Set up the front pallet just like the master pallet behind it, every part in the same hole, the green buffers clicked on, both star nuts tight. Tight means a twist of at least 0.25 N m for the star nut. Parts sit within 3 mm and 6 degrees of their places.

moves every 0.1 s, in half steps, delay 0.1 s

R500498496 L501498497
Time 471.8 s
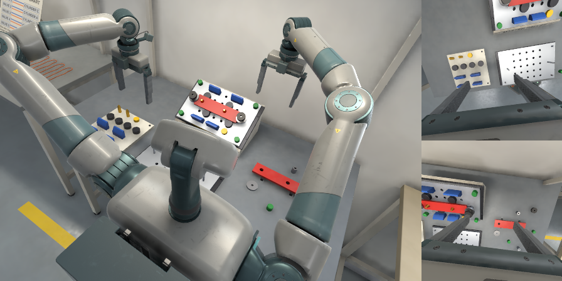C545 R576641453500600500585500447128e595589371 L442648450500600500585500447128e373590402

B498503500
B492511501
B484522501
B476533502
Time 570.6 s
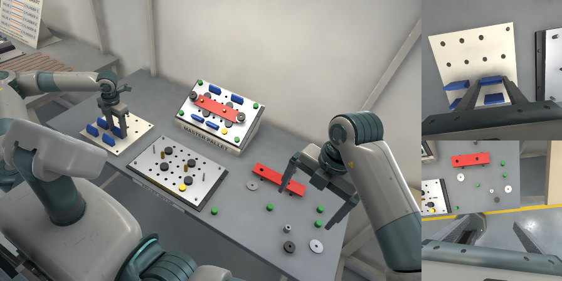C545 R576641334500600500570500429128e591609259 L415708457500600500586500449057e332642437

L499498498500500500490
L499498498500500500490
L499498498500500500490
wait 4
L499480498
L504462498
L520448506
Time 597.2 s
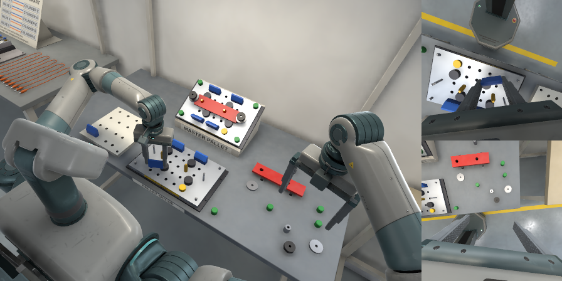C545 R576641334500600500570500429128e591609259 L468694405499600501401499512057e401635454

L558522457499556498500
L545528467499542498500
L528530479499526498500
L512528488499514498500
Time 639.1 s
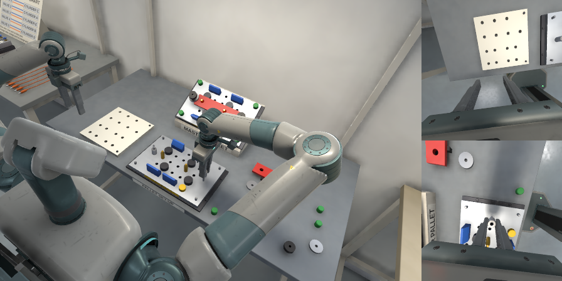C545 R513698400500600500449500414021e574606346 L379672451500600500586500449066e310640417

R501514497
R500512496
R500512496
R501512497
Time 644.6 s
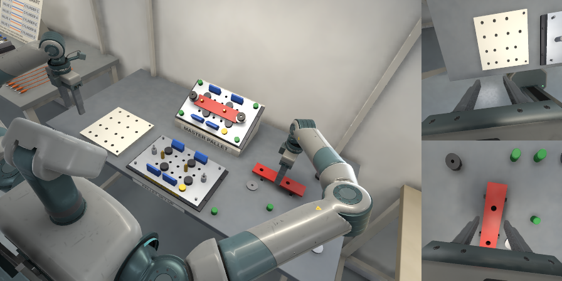C545 R593707409500600500449500414071e592625325 L380672451500600500586500449066e310640417

R499526498
R499516498
hold
hold
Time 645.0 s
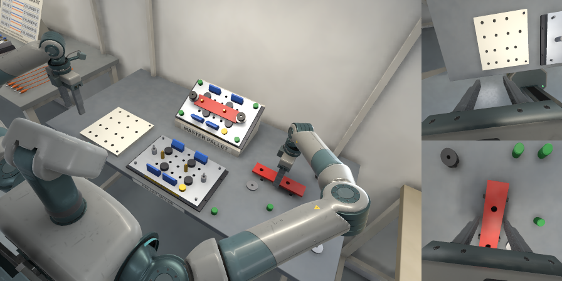C545 R593712409500600500449500414071e592626326 L380672451500600500586500449066e310640417

R501498497500500500460
R501498497500500500460
R501498497500500500460
R499498498500500500490
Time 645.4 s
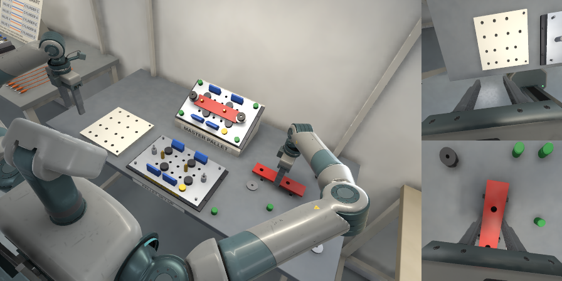C545 R593712409500600500449500414055e592626326 L380672451500600500586500449066e310640417

R499498498500500500490
R499498498500500500490
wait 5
R498478496
R493456499
R471426499
R445408500
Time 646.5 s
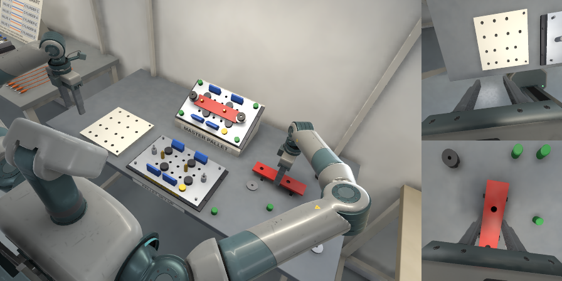C545 R592707410500600500449500414055e592624325 L380672451500600500586500449066e310640417

R412410503
R386424504e478448519
R367446505e473454529
R361462506e470460537
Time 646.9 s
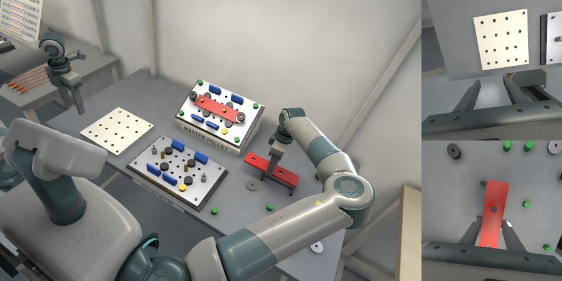C545 R576694411500600500449500414055e589615327 L380672451500600500586500449066e310640417

R356476506e469470544
R355482507e465472550
R354490505e461474556
R354494505e456476560
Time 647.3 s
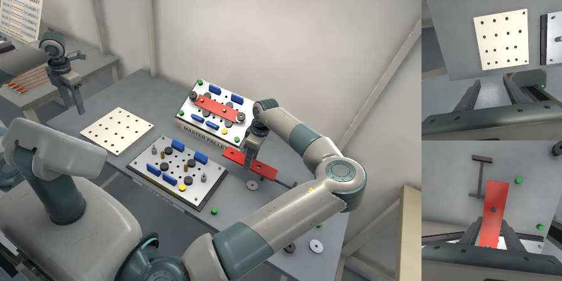C545 R552691412500600500449500414055e584610334 L380672451500600500586500449066e310640417

R354496505e450478565
R354496505e443478570
R354496505e438478573
R354496505
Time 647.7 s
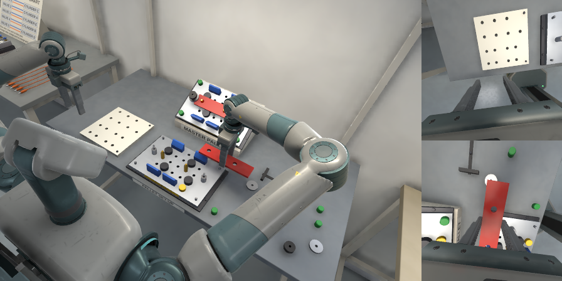C545 R531691413500600500449500414055e578607342 L379672451500600500586500449066e310640417

R354496505
R355498507
R360500504
R367504505e419490570
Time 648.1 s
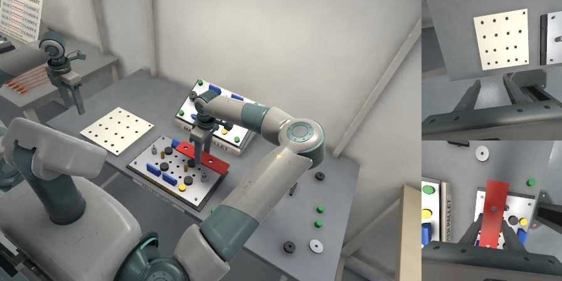C545 R505691415500600500449500414055e563603357 L379672451500600500586500449066e310640417

R388510503e426494561
R411516502e436498549
R441522500
R469524498
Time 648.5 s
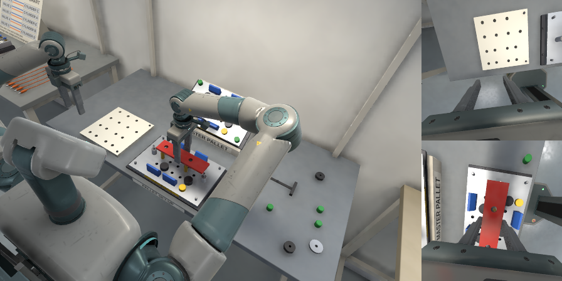C545 R489694416500600500449500414055e554602364 L379672451500600500586500449066e310640417

hold
hold
hold
hold
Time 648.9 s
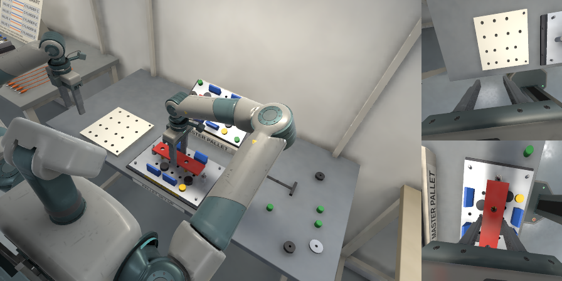C545 R487697416500600500449500414055e551603366 L380672451500600500586500449066e310640417

R501498497
R499500498
R499502498
R499504498
R499506498
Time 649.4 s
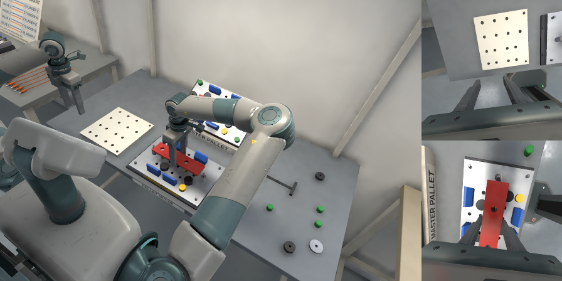C545 R487697416500600500449500414055e551603367 L380672451500600500586500449066e310640417

R501508497
R501508497
R501510497
R500510496
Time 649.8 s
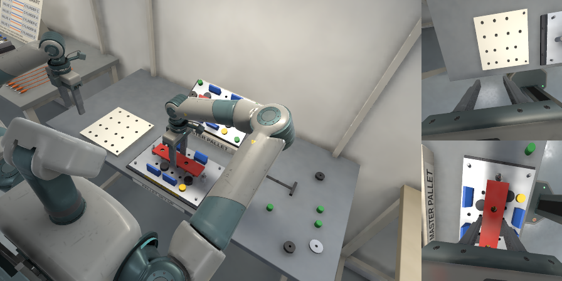C545 R487699416500600500449500414055e551605367 L380672451500600500586500449066e310640417

R500510496
R498510496
R499510498
R501510497
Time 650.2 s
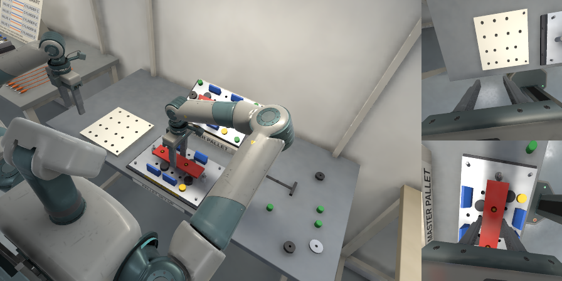C545 R486702416500600500449500414055e551606368 L380672451500600500586500449066e310640417

R501510497
R501510497
R501510497
R501508497
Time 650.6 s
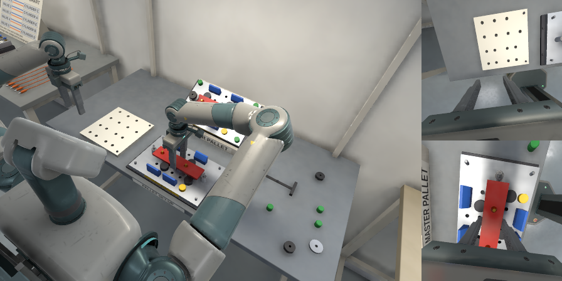C545 R487704416500600500449500414055e551607369 L380672451500600500586500449066e310640417

hold
R500502496
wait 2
R501502497500500500510
R501498497500500500508
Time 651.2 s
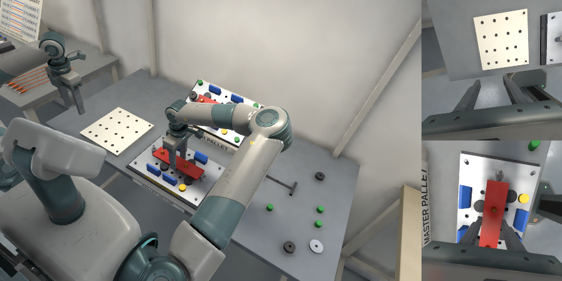C545 R487704416500600500449500414055e551608369 L379672451500600500586500449066e310640417

hold
hold
hold
hold
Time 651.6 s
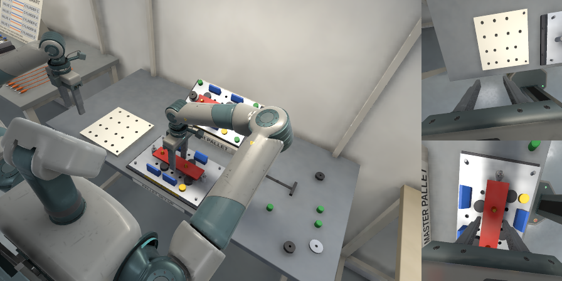C545 R487704416500600500449500414063e551608369 L379672451500600500586500449066e310640417

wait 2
R501480497
R506460498500502500500
R525444498500506500500
R551442497500510500500
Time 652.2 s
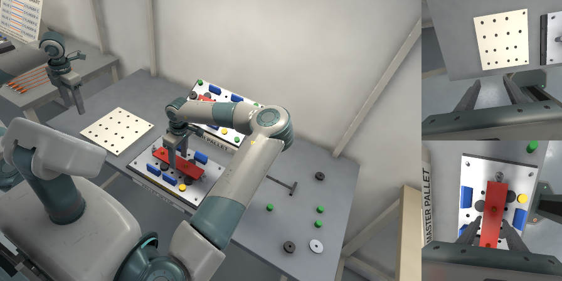C545 R487701416500600500449500414063e551606368 L380672451500600500586500449066e310640417

R587458499500518500500
R616476500500524500500e563492444
R634490498500532500500
R641496498500536500500
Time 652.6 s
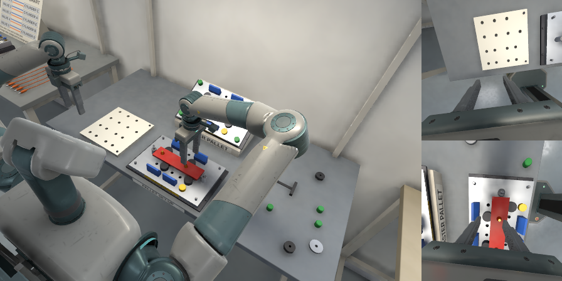C545 R504694417500600500438500421063e562603358 L380672451500600500586500449066e310640417

R641498498500542500500
R641498498500544500500
R642498495500546500500
R641498489501544497500e552510438
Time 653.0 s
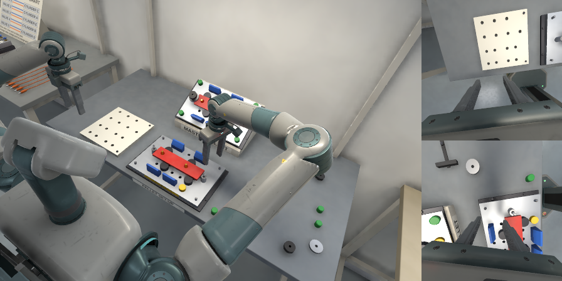C545 R526694417499600500421499438063e573605348 L379672451500600500586500449066e310640417

R642500480501544497500e548506435
R639500468501542497500e547506432
R632504453500540500500e550510424
R622510440500536500500
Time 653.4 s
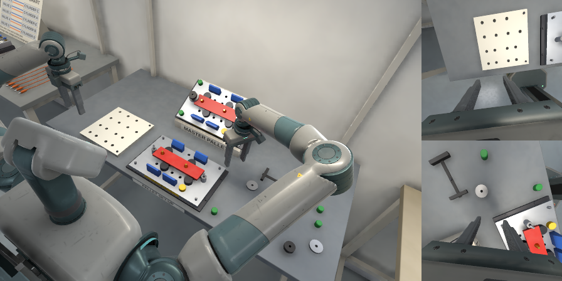C545 R546695414500600500410500456063e579606339 L379672451500600500586500449066e310640417

R601532436500530500500
R577556440499524498500
R548570455499516498500
R527572471499510498500
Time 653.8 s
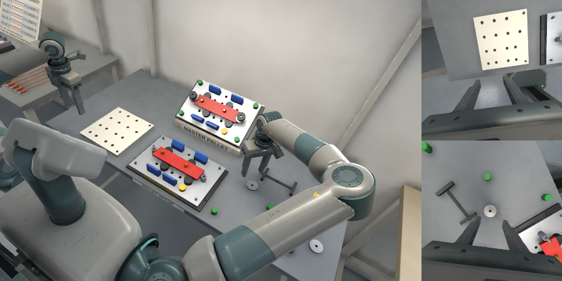C545 R562700404499600500404499472063e587610326 L380672451500600500586500449066e310640417

R511558484
R505542491500504500500
R502522495
R501510497
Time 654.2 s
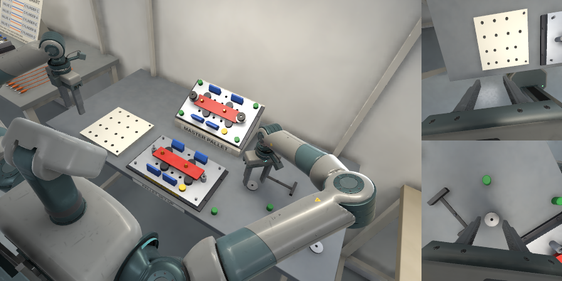C545 R565710402500600500403500476063e590615325 L380672451500600500586500449066e310640417

hold
hold
hold
R499510498
R498520496
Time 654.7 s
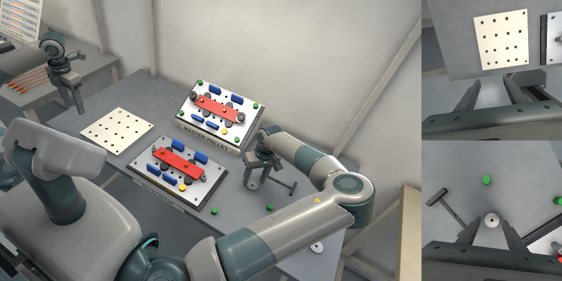C545 R565711402500600500403500476063e590616325 L380672451500600500586500449066e310640417

R498526496e498506510
R499522498e498506510
hold
hold
